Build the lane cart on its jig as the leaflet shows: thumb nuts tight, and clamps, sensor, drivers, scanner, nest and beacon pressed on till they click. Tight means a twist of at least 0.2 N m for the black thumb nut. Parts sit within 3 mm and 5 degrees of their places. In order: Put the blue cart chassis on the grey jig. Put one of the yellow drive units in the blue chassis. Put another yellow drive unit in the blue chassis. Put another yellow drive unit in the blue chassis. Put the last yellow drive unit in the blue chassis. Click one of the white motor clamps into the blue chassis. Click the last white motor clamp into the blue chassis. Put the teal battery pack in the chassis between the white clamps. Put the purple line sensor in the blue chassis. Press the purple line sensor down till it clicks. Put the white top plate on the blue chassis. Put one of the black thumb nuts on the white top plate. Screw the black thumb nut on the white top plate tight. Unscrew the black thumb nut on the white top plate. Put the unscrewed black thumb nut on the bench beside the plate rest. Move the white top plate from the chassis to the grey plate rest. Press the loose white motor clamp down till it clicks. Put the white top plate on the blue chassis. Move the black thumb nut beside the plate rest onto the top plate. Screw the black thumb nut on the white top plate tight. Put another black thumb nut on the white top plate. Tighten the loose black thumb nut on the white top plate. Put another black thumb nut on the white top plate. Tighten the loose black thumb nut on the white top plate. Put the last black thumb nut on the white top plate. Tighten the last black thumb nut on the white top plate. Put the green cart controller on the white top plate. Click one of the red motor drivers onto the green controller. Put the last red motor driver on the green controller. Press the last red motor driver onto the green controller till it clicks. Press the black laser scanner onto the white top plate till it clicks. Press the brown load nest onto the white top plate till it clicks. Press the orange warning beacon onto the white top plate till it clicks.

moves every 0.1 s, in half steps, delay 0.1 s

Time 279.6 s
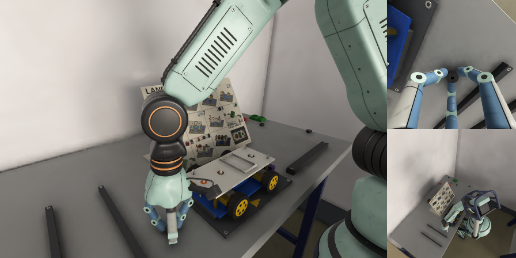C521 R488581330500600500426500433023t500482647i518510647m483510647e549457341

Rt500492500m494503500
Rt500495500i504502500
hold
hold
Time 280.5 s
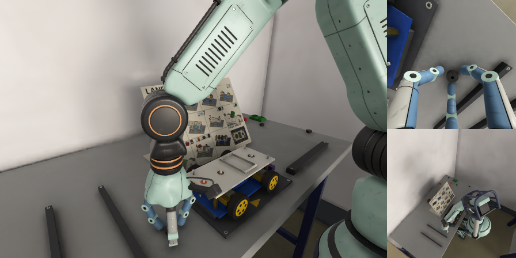C521 R488580330500600500426500433037t500474647i523513647m477513647e550457341

R498452500
R498436500
R500436500
R500448500
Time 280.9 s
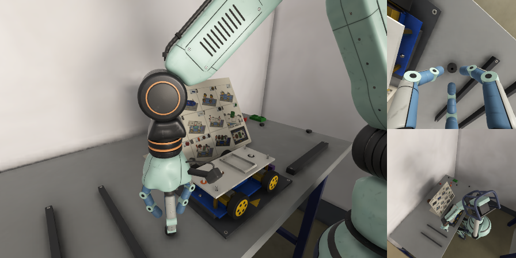C521 R488570330500600500426500433036t500474647i523513647m478513647e556454341

R500466500
R500486500
hold
hold
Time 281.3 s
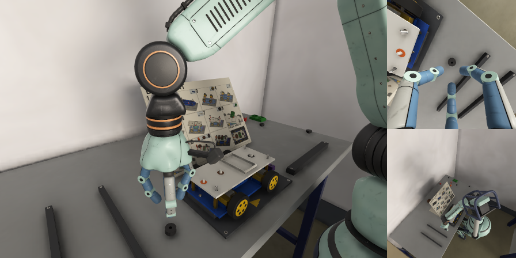C521 R488562330500600500426500433036t500474647i523513647m478513647e560452341

R500496500500504500500t500499500i501500500m498500500
R500472500500522500500t500487500i511506500m488506500
R500444500502546498500t500475500i521512500m478512500
R504424503502568498500t500466500i530517500m470517500
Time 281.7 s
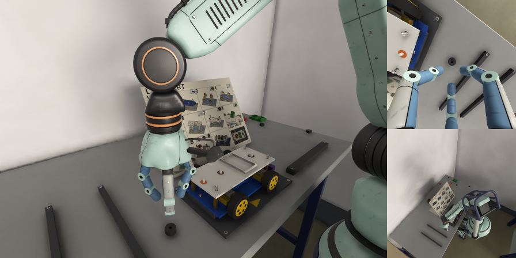C521 R488558330500600500418500442049t500467647i528516647m472516647e563451341

R507414507502586498500t500463500i533519500m467519500
R517424516502594498500t500465498i534520497m466520497
R524442523502594498500t500466490i533519488m467520488
R527462528502586500500t500468483i529517483m471517483
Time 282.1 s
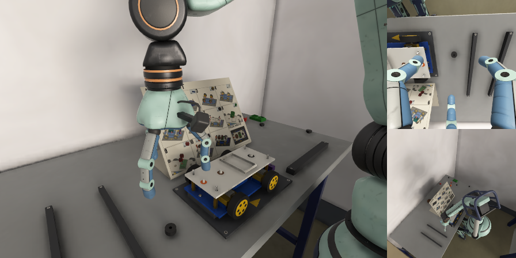C521 R490542332501600501400501494130t500426647i563536648m437536648e570448342

R529480528502574500500
R527492526502560498500t500491493i511506492
R526498524502552498500t500497496
R531500529502562500500
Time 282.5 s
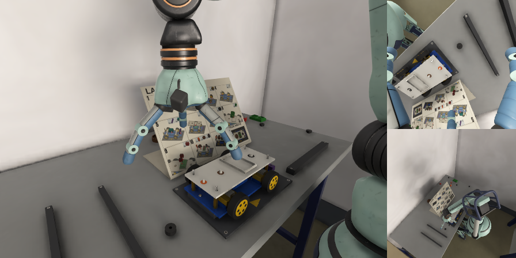C521 R496537338502600502413501550142t500395631i591553632m410552632e577446343

R541500539504580501500
R546500544504590499500
R546500544504592499500
R539500539504580501500
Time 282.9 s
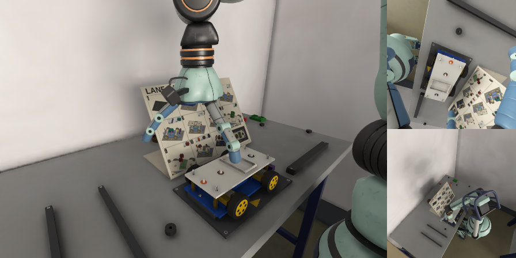C521 R505537346503600502454499589142t500394630i593553631m409552632e585445344

R532500531504562501500
R529502528504556499500
R527506526504558499500
R531518529506574501500
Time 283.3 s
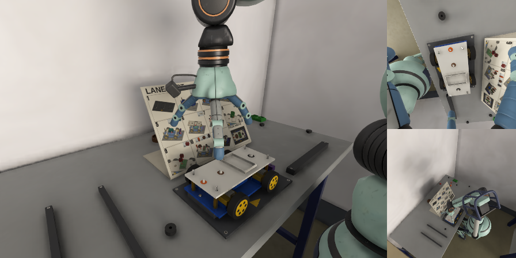C521 R513537353504600503506497600142t500394630i593553631m409552632e591444343

R531530531506584501500
R526540524506578501500
R517546516506564501500
R509538508504542501500
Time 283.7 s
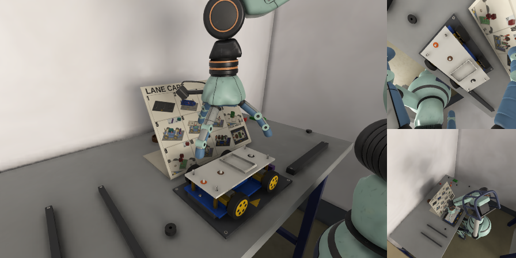C521 R519543359505600504559494580142t500394630i593553631m409552632e593444342

R502524500502524500500
R500514500
R500504500
hold
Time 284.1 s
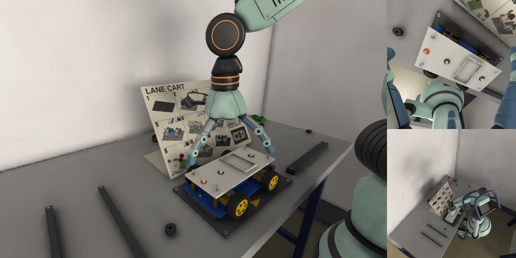C521 R520549360506600504576493565142t500394630i593553631m409552632e591444342

hold
hold
R502528502
R505556505
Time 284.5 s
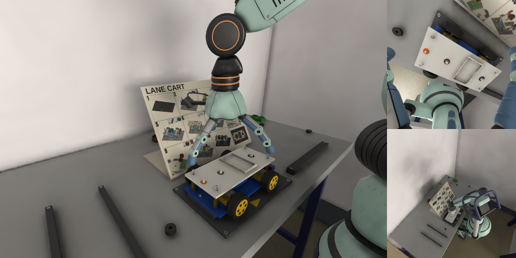C521 R520550360505600504576493565142t500394630i593553631m409552632e591444342

R505568505
R505566503
R504550501
R502528500
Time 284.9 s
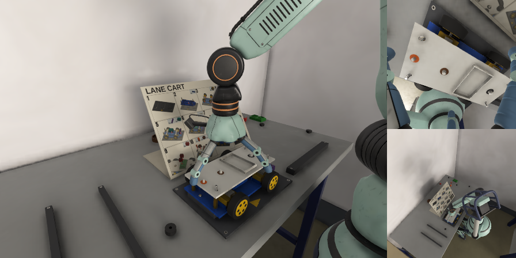C521 R521564361506600504575493565142t500394630i593553631m409552632e583445344

R502512500
hold
R500500500
hold
Rt500501502i497499503m503499503
Rt500509508i494497505m504498504
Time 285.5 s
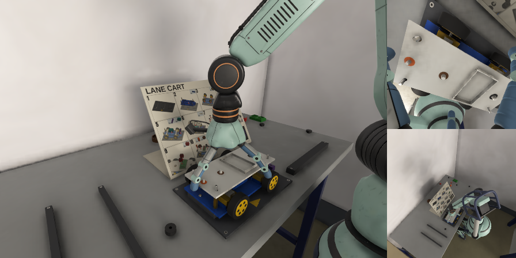C521 R521567361506600504575493565142t500394630i593553631m409552632e581446345

Ri492496506m508495506
Rt500508506i492495506m508495506
Rt500505503i492495505m508495505
Rt500505503i492495505m508495505
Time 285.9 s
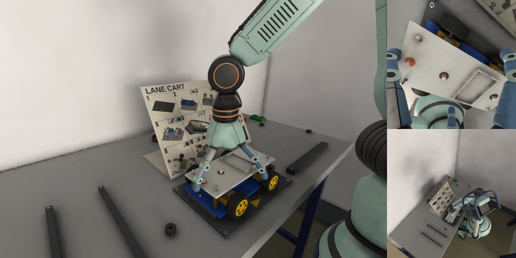C521 R521566361505600504575493565142t500402637i584549638m417548638e581446345

Ri492495505m508495505
Rt500504503i492495504m508495504
Ri492495504m509495504
Ri491495504m508496503
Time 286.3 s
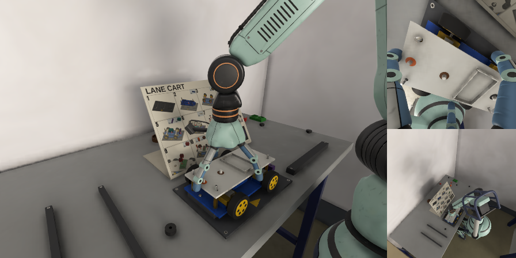C521 R521566361505600504575493565142t500402637i575543643m427542644e581446345

R502502502500500500500i492496503m507496502
Ri494497502
Ri496498501m504498501
Ri496498501m504498501
hold
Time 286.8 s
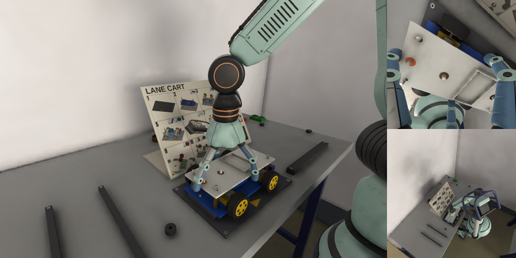C521 R521566361505600504575494565142t500402637i564537647m437537647e581446345

Ri497498500m503498500
hold
Ri498499500m503498500
Ri497498500m504498501
hold
Ri497498500
Ri496498500
Ri495498500m504498500
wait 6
Ri492496501
Ri489495501
Ri486493501
Ri484492501
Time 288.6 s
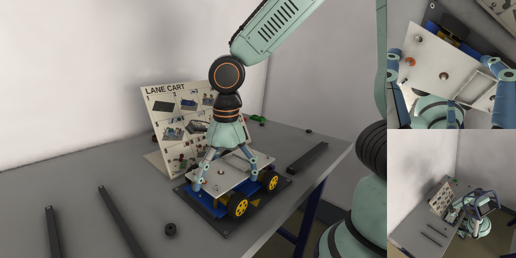C521 R521567361505600504575494565142t500401637i559534646m437535646e581446345

Ri482491502
Rt500493495m508497501
Rt500488490i482492502m512496501
Rt500488490i481492502
Ri481495501
Rt500499499i481498501
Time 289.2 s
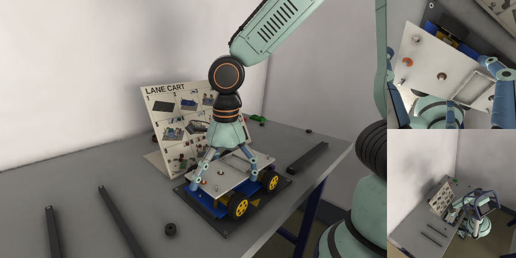C521 R521567362505600504575494565142t500390628i557530647m437533645e581446345

Ri481500501
Rt500502502i481501500
hold
hold
hold
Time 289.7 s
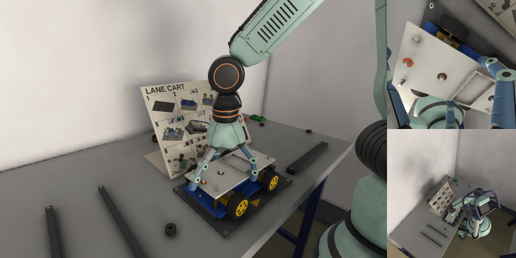C521 R521567362505600504575493565142t500390628i556532647m436533645e581446345

hold
R502496498
R500492498
R500490498
R502488498
R502486498
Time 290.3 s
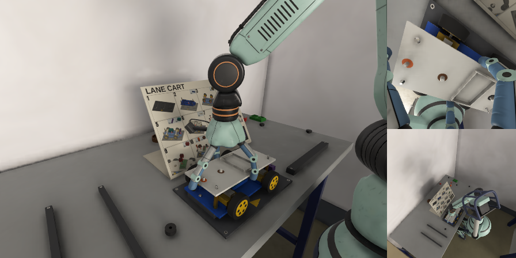C521 R521566362505600504575494566142t500390629i556533647m436533645e581446345

R502486498
R500486500
R500488500
R500488500
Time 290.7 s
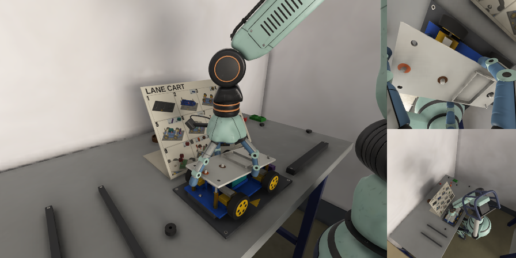C521 R521563361505600504575494566142t500390629i556533647m435534645e583445344

R500488498
R500490498
hold
hold
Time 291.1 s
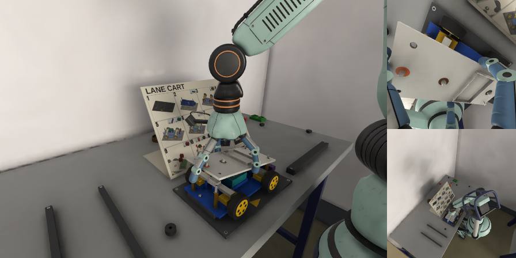C521 R521561362505600504575494566142t500390628i556533647m436534645e585445344

hold
R500500498
R500504498
R500508500
R500510500
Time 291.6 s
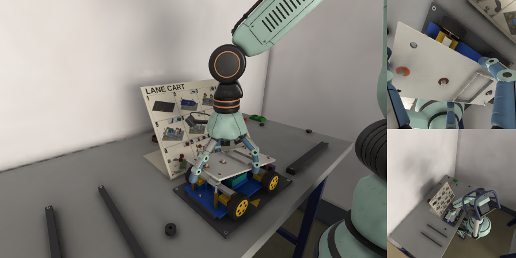C521 R521562362505600504575494566142t500390628i556534646m436534645e585445344

R500510498
R500510498
R500512500
R500512500
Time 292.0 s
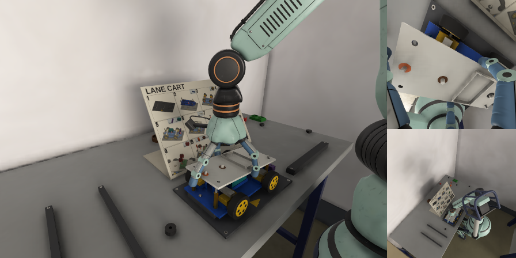C521 R521564361505600504575494566142t500390628i555533647m435534645e583446344

R500510500
R502510500
R502510500
hold
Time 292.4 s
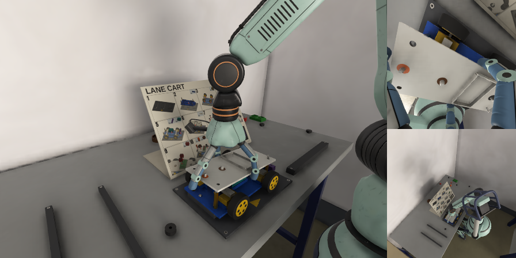C521 R521566362505600504575493565142t500390628i553533646m436534644e581446345

hold
Ri504499500m511497502
R500502498i502500500m505499501
Ri499500500m499500500
Rt500498497i498502500m495502499
